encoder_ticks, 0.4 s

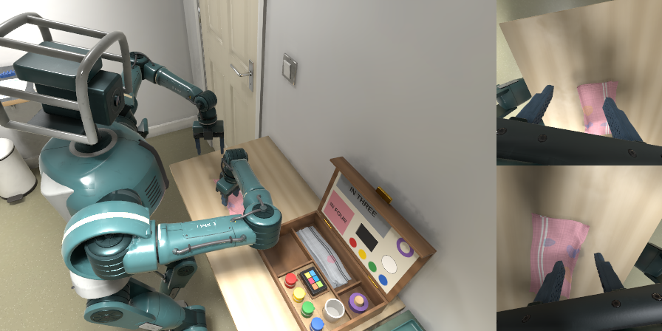R joints 83 3 -102 93 -92 71 -34, 353 95 74, -9 13 -99, -83 -56 0, 46. L joints 102 81 -114 128 -91 75 -56, 327 303 124, -2 -12 -99, 97 -22 1, 77. Torso joints 406. Base. Camera 212 -628 944, 20 69 -70, 96 -27 0
2998,2082,893,3107,998,2858,1665,46,3207,2966,755,3509,1018,2906,1409,77,406,0,0,2048

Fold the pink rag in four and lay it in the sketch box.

3018,1997,902,3005,1035,2919,1354,46,3280,3024,837,3441,1063,3081,1041,80,406,0,0,2048
